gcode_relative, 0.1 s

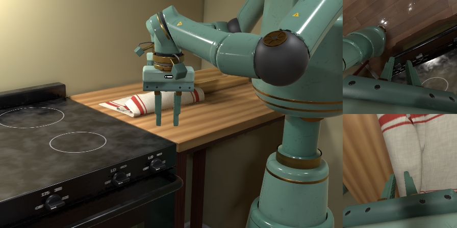R 380 -321 71, -9 11 -99, 64 -76 -14, 21. L 387 209 136, 0 0 -100, 100 0 0, 28. Base. Camera 423 1180 472, -4 -95 -31, -100 4 2

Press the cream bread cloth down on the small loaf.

T1 G91 G1 X1.4 Y-1.1 Z-0.2 A0.0 B0.0 C0.0 S21.5
